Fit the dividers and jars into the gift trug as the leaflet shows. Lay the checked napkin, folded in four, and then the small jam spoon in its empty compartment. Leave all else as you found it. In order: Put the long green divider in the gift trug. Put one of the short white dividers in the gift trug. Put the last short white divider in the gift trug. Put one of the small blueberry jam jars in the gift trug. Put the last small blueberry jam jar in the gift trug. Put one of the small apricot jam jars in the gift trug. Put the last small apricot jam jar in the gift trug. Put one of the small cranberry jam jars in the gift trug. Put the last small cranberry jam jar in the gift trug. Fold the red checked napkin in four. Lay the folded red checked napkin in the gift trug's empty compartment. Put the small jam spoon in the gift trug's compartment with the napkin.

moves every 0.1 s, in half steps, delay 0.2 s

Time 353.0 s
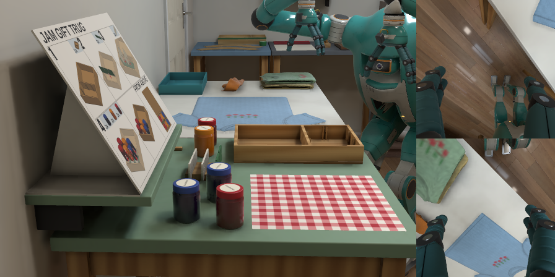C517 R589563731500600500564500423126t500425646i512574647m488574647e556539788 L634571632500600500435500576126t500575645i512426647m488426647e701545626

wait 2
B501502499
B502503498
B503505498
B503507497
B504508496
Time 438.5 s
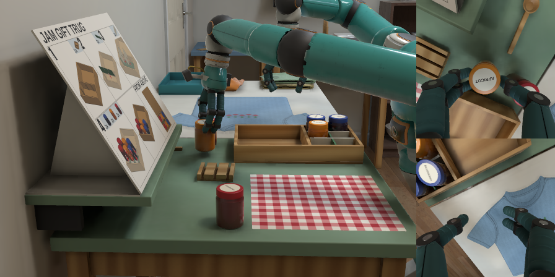C517 R555574610500600500410500544057t500462645i512537647m488537647e611527657 L499587562482598494468500595039t500528645i512470647m488473646e545534500

L588434504498488499500
L592432504498488499500
L596436505498488499500
L600446502498488499500
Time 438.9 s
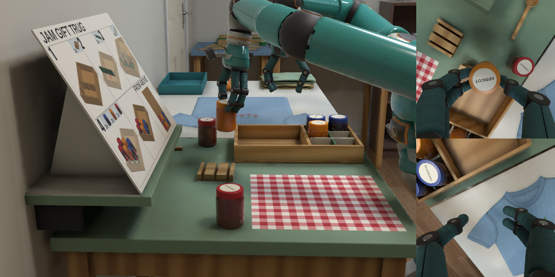C517 R555574610500600500410500544057t500462645i512537647m488537647e611527657 L514573563482598493461500592039t500528645i512470647m488473646e546525496

L606464503499488497500
L614480506499488497500e518470505
L614492506498488499500
L614498506498488499500
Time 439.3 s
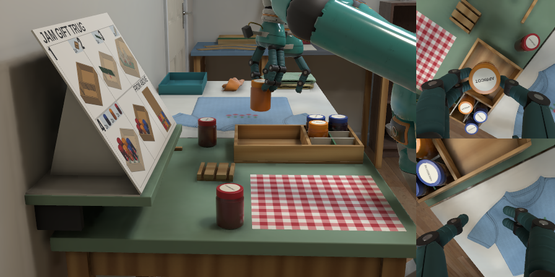C517 R555574610500600500410500544057t500462645i512537647m488537647e611527657 L536562564483598491453500588039t500528645i512470647m488473646e549517496

R500500500 L616500507501488498500
L616502507501488498500
L613508505498488499500
L604520504498488499500
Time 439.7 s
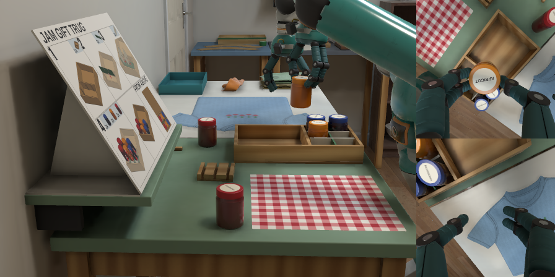C517 R555574610500600500410500544057t500462645i512537647m488537647e611527657 L561561565484598489445500584039t500528645i512470647m488473646e553512499

L576548504499488497500
L545570503499488497500
L516566500499492497500
L504548500501496498500
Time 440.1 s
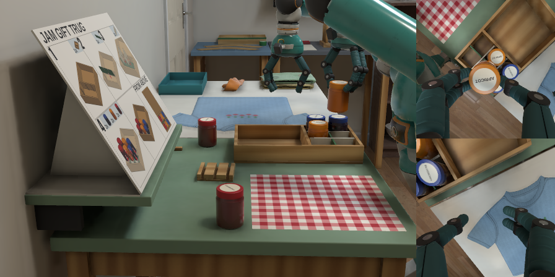C517 R555574610500600500410500544057t500462645i512537647m488537647e611527657 L584568566486598487437501578039t500528645i512470647m488473646e558512507

L500524500500498500500
L500506500
hold
hold
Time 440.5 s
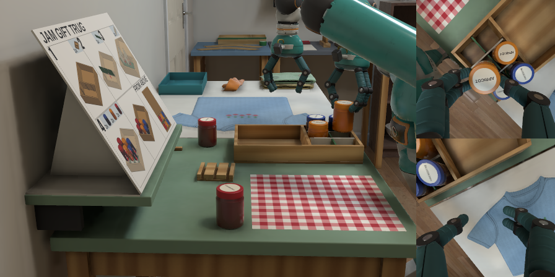C517 R555574610500600500410500544057t500462645i512537647m488537647e611527657 L585577566487598486434502575039t500528645i512470647m488473646e557515508

L499500502
L498504503501498498500i500527491
L498506503
L499508502
L500510500
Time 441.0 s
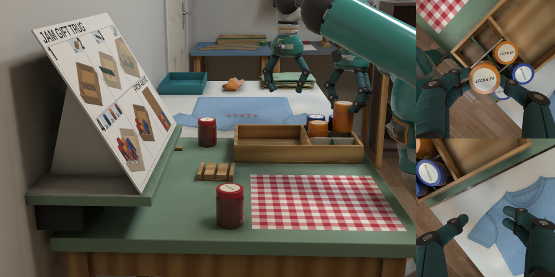C517 R555574610500600500410500544057t500462645i512537647m488537647e611527657 L585578566487598486434502575039t500528645i512470647m488473646e557516508

L500510500
L500510500
L500510500
L500510500
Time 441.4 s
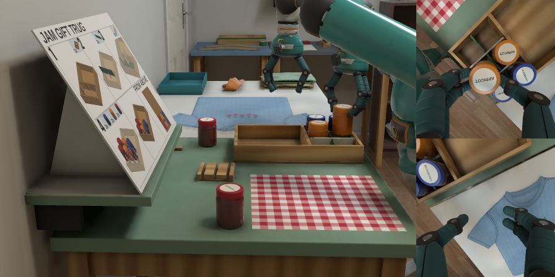C517 R555574610500600500410500544057t500462645i512537647m488537647e611527657 L585580567487598486434502575039t500528645i512470647m488473646e557517509

L500510500
L500510500
L500508500
L500508500
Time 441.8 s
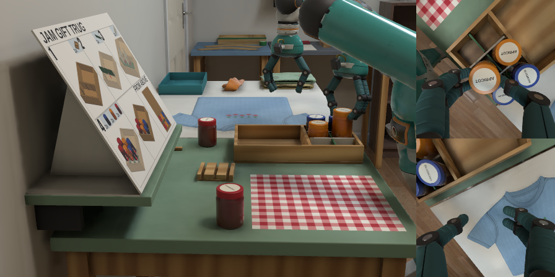C517 R555574610500600500410500544057t500462645i512537647m488537647e611527657 L585582567487598486434502575039t500528645i512470647m488473646e556518509

L500510500
L500510500
L500510500
L500510500
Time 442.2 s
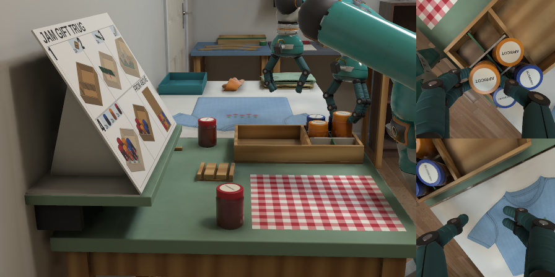C517 R555574610500600500410500544057t500462645i512537647m488537647e611527657 L585584567487598486434502575039t500528645i512470647m488473646e556519509

L500510500
L502510501
L502510501
L500510500
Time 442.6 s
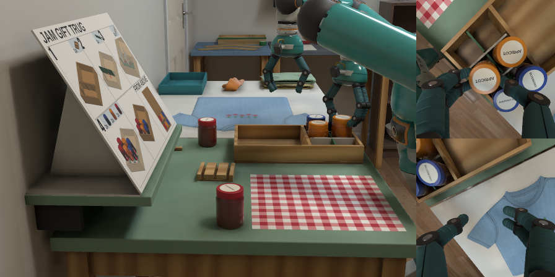C517 R555574610500600500410500544057t500462645i512537647m488537647e611527657 L585587567487598486434502575039t500528645i512470647m488473646e556520510

L500510500
L500508500
L500508500
L500508500
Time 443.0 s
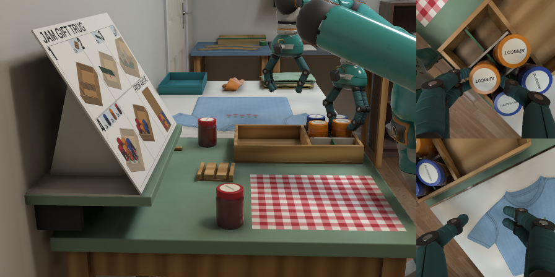C517 R555574610500600500410500544057t500462645i512537647m488537647e611527657 L585590567487598486434502575039t500528645i512470647m488473646e556522510

hold
L500498500
hold
hold
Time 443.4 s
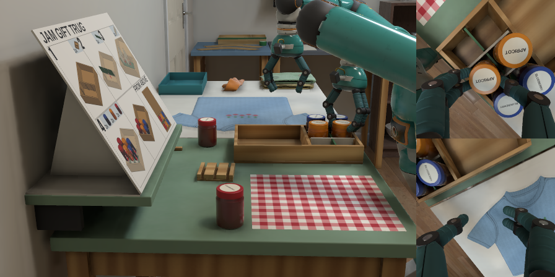C517 R555574610500600500410500544057t500462645i512537647m488537647e611527657 L585590567488598486434502575039t500528645i512471646m488473646e555522510

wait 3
L498502499t500476492i500522493m500518495
Lt500491498i500509498m500507499
Lt500501500i500499500m500499500
Lt500502500i500498500m500498500
Lt500502500i500497500m500497500
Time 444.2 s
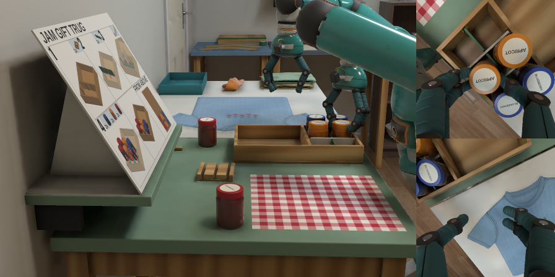C517 R555574610500600500410500544057t500462645i512537647m488537647e611527657 L585590567488598486434502575041t500529645i512470647m488473646e555522510

Lt500503500i500496500m500496500
hold
Li500498500
R498500499 L500496500t500501500m500498500
R484502491 L502482501t500501500m500498500
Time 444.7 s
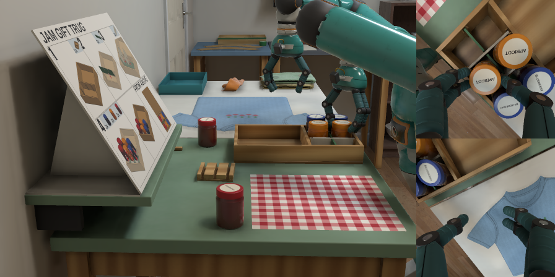C517 R555574610500600500410500544057t500462645i512537647m488537647e611527657 L585590567487598486434502575049t500533645i512466647m488469646e555522510

R466504483503500499500 L499466497t500504500i500498500m500496500
R442508472506500497500 L488460484m500496500
R425510462506500497500 L474460464501500498500i500498500
R413512455506500497500 L454466439502500497500
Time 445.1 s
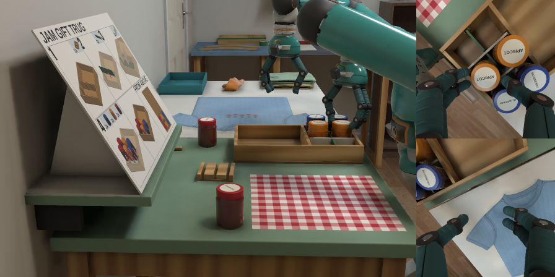C517 R552574608501600501410500544057t500462645i512537647m488537647e607527656 L585587567487598486434502575052t500535645i512465647m488466646e556520510

R406510451508500498500 L439474417503500495500
R403512449509500496500e394494435 L432486406
R402512451509500496500e403494428 L428494401504500498500
R403510451510500499500 L427498403504500498500
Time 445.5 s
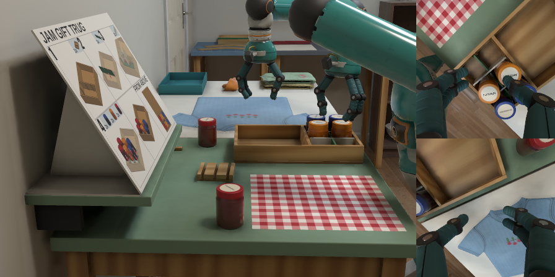C517 R534576599504600506410501544057t500462645i512537647m488537647e585526647 L576579555489599488434502575057t500537645i512464647m488464646e548517495

R403512451510500499500 L427500403502500497500
R411512454508500498500 L428500401502500497500
R423510461507500500500 L428500401502500497500
R441506471504500500500 L429500402502500497500
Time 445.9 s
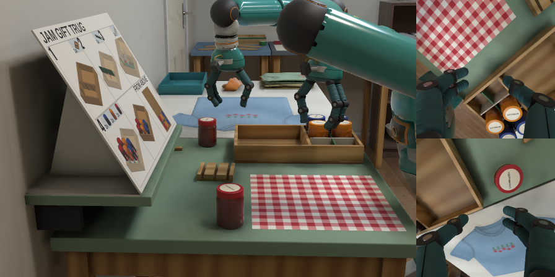C517 R510579588508599514410501544057t500462645i512537647m488537647e560527625 L558578531492599491434501575057t500537645i512464647m488463646e540522460

R458504481503500499500 L427500403502500497500e521516383
R478502490 L427500403504500498500
R493500496502500501500 L428500404504500498500
L428500404502500497500
